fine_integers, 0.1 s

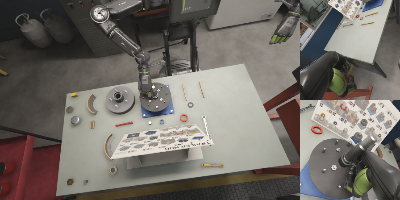R 468 -334 926, 1 4 -100, 99 -17 0, 2, tips 18 34 106, 18 58 108, 6 45 63, -10 43 56, -22 41 51. L 322 397 1016, 0 1 -100, -76 64 0, 8, tips 18 -31 106, 18 -63 108, 7 -43 74, -10 -40 66, -22 -39 60. Base. Camera 893 -296 1761, -41 -5 -91, 13 99 -11
46796,-33368,92600,-23883,-20087,-498,220,1755,3421,10621,1832,5812,10770,649,4470,6302,-976,4279,5565,-2170,4146,5096,32201,39685,101556,-13227,28460,105,772,1770,-3050,10636,1766,-6329,10792,659,-4316,7368,-983,-3983,6643,-2163,-3886,5982,0,0,0

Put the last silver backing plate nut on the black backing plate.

46774,-33358,92407,-23968,-19981,-487,0,1954,4220,10221,2032,4912,10270,650,4472,6294,-988,4306,5549,-2130,4146,5093,32182,39683,101566,-13227,28463,92,741,1769,-3064,10635,1808,-6252,10743,656,-4320,7380,-1001,-3991,6616,-2105,-3888,5910,0,8,-1
